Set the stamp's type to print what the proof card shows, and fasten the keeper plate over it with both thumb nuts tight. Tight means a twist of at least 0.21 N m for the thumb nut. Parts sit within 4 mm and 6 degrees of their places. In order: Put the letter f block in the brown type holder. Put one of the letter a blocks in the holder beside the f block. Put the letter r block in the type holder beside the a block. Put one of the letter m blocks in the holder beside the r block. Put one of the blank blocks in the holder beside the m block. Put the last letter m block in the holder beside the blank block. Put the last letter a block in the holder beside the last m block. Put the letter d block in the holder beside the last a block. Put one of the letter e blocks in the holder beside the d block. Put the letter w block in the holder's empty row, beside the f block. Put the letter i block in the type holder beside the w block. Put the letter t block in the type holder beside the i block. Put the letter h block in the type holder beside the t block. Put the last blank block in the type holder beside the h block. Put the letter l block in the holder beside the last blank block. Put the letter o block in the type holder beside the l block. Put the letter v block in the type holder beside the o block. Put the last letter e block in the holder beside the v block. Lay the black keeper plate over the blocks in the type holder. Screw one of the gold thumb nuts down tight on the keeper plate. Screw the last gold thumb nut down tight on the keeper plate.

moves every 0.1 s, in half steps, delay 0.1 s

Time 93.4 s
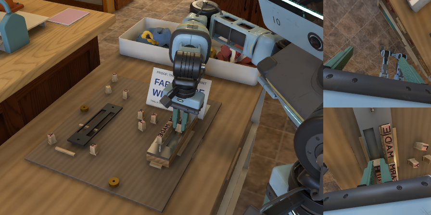C536 R517670454495600503410494542015e538612529 L543605308500600500477500597110e596587266

R509504505
R510502503
R505504506499500498500
R502508507497500491500
R500508506497500491500
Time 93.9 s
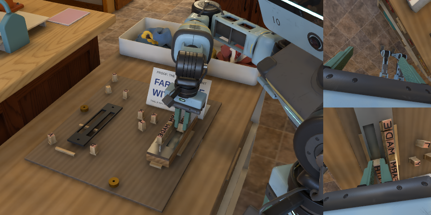C536 R519670456495600502410494542015e540613530 L543605308500600500477500597110e596587266

R499506504497500495500
R499504502499500498500
hold
hold
R500502500500500500515
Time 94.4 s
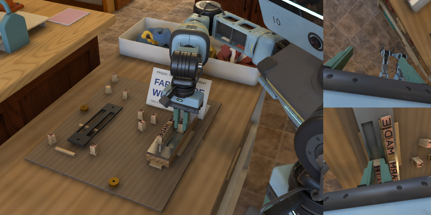C536 R519672457500600500409500542015e541614531 L543605308500600500477500597110e596587266

R500502500500500500510
hold
hold
R500494500e500488500
R498480499e500484500
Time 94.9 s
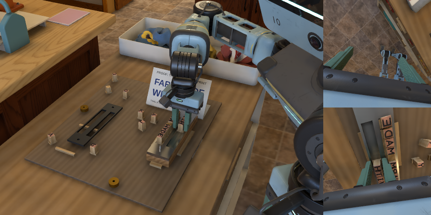C536 R519671457500600500409500542025e541613531 L543605308500600500477500597110e596587266

R498466499
R498458501
R488462513500494500500
R464480535500486500500
R439496559500476500500
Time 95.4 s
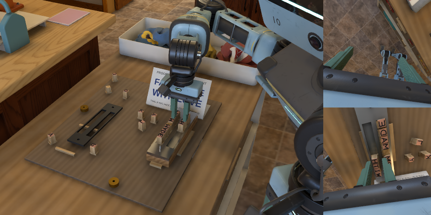C536 R517663459500600500408500539025e542610531 L543605308500600500477500597110e596587266

R416502579500468500500
R406500591500462500500
R402498596502460501500
R402498598502460501500
R400500597502460501500e489496495
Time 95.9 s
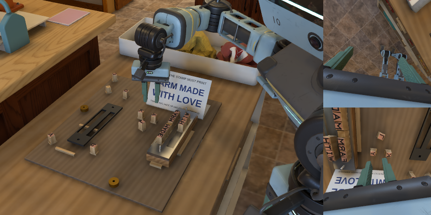C536 R490663485501600500400501504025e548613535 L543605308500600500477500597110e596587266

R399502595499460502500e479492487
R399502595499460502500e468490480
R403512594501462502500
R407534587501464502500
R419550576502468501500
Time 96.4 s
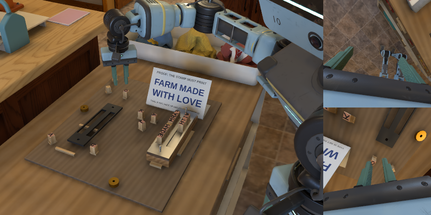C536 R464666510501600499405500469025e539612529 L543605308500600500477500597110e596587266

R443546552502478501500
R467532528501488502500
R484516512
R495506503501498502500
hold
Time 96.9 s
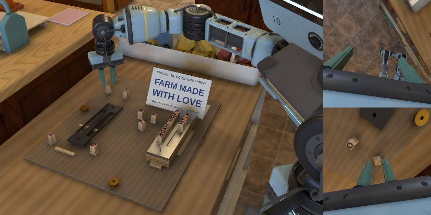C536 R456673518500600499409500458025e533614524 L543605308500600500477500597110e596587266

hold
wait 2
R500508500500502500500
R498518501500504500500
R498524499
R501526498
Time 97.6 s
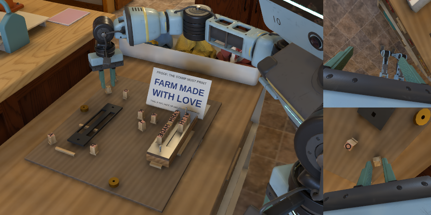C536 R456676519500600500408500460025e532616524 L543605308500600500477500597110e596587266

R500520500
R502510501500500500485
R500504500
hold
hold
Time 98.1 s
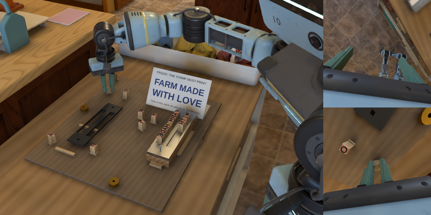C536 R456680518500600500408500460015e532617524 L543605308500600500477500597110e596587266

R501498498
R509486490502504501494
R521468477502508501500
R543438452500516500500
R562414431499524502500
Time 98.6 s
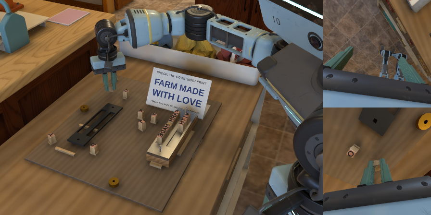C536 R461672513499600501406500466015e537614527 L543605308500600500477500597110e596587266

R578404415499530502500
R587406403500534500500
R592430396500538500500e523480515 Le500500500
R594468396500538500500e516486509
R595490399498538501500e507494504
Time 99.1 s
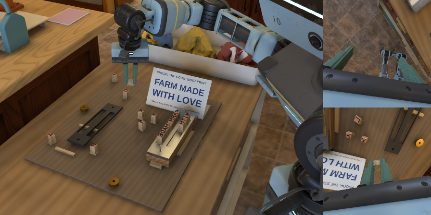C536 R484653487497600502400497497015e545609533 L543605308500600500477500597110e596587266

R595496399498538501500e497496497
R593498398498536501500e486490490
R593500398498536501500
R587500403498536501500
R576500412498532499500
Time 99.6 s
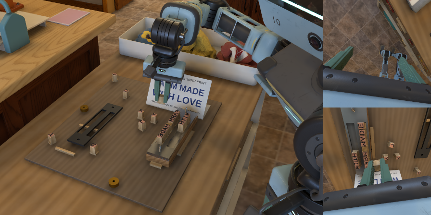C536 R508652460494600503405494531015e540607530 L543605308500600500477500597110e596587266

R554510437498524499500
R529526467498512499500
R512552487
R507578496500502500500e494522500
R502574499e497520497
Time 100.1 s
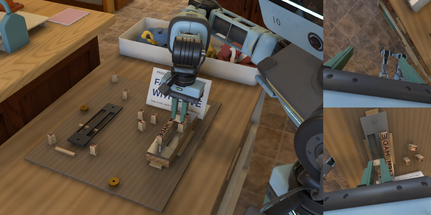C536 R516663451495600503409494542015e534608525 L543605308500600500477500597110e596587266

R500550500
R500526500
hold
hold
R499500502
R499502504
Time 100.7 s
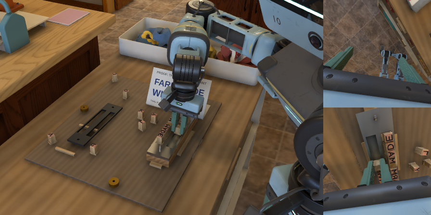C536 R516670451494600503410494542015e534611525 L543605308500600500477500597110e596587266

R498502506
R500504506
R501506504
R504506501
R506504500501498498500
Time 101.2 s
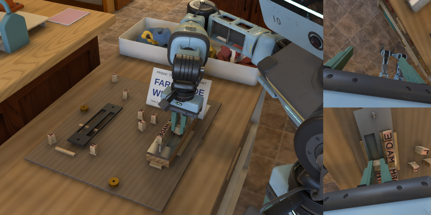C536 R516671452494600503410494542015e535611526 L543605308500600500477500597110e596587266

R506506502497498495500
R500508506496500493500
R498508506497500491500
R498504501497500495500
R498502499
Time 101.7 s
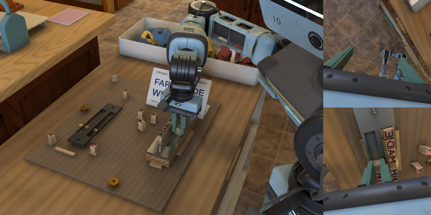C536 R517673453500600500409500541015e537613527 L543605308500600500477500597110e596587266

R498502499500500500500
hold
hold
R500500500
hold
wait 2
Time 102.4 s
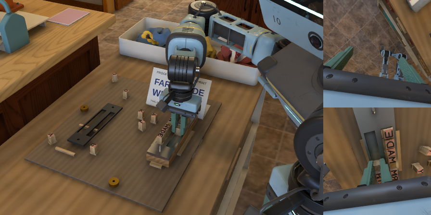C536 R517673453500600500409500542015e537613527 L543605308500600500477500597110e596587266

R500500500500500500514
R500500500500500500510
hold
hold
R500496500
R499484502
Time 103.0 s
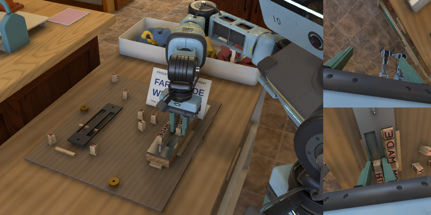C536 R517672453500600500409500542025e537612527 L543605308500600500477500597110e596587266

R499464502
R498440499
R486436504499504502500
R461458518497512503500
R435486537493520504500
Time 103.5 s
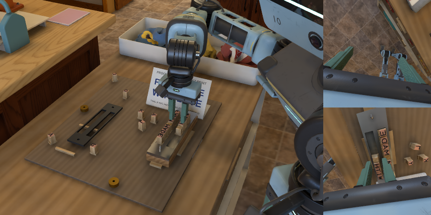C536 R515660454499600499410499544025e537609528 L543605308500600500477500597110e596587266

R407504554488530507500
R397520559487532509500
R412546551489528507500
R437558536492520506500e508510507
R468548517496510505500
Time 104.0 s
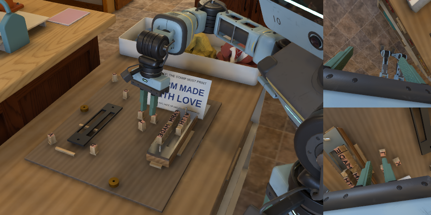C536 R492666467493599490424501565025e544613533 L543605308500600500477500597110e596587266

R488530505499504504500
hold
R500504500500500500500
hold
hold
R502512499
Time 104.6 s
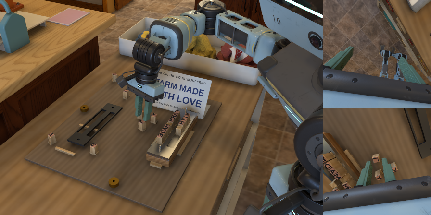C536 R489672469491599490426500567025e544614533 L543605308500600500477500597110e596587266

R503524497
R503528497
R501526498
R499520498
R498512499500500500485
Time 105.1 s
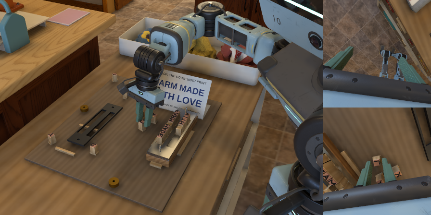C536 R489678468491599490426500567025e543615533 L543605308500600500477500597110e596587266

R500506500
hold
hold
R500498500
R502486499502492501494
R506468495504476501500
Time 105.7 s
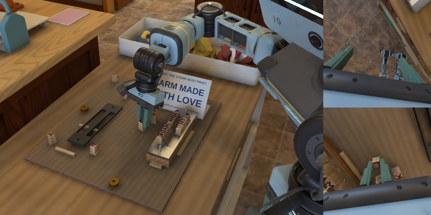C536 R489678468491599490425500567015e543616533 L543605308500600500477500597110e596587266

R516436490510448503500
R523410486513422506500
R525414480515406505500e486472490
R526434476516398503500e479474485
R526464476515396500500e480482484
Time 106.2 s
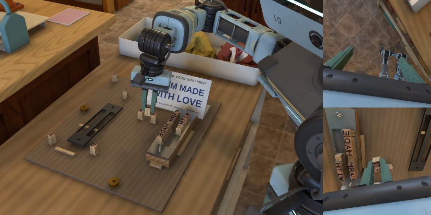C536 R494659464492600495401492508016e542611532 L543605308500600500477500597110e596586266

R525488478515396498500e482492484
R525498478515394498500e480494482
R527500479513396498500e484492485
R525500478512396495500
R525500478512396493500
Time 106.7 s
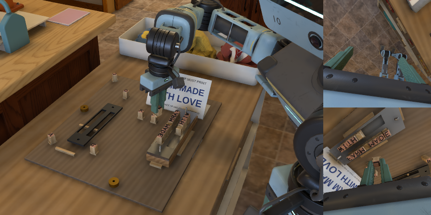C536 R502656458495600503447500415015e536608527 L543605308500600500477500597110e596587266

R526500476511396491500
R526500476511396491500e479492479
R526502476512396489500e476492476
R525500478510396488500e477492472
R525500478508396486500
